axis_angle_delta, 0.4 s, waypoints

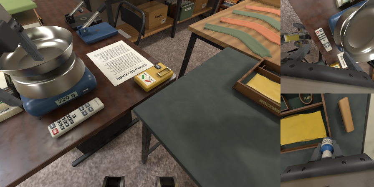R 265 -545 105, 0 0 -100, -77 -64 0, 33. L 321 243 192, 14 -1 -99, 99 3 14, 110. Base. Head 0 52. Camera 115 0 392, 62 0 -78, 0 -100 0

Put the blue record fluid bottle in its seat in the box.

right position: -2.5 -1.1 0.1; rotation: -0.01 -0.04 -1.00 2.4; gripper: 0.0
left position: 0.2 -0.2 0.0; rotation: 0.09 0.13 0.99 0.1
base: 0.0 0.0 2.2
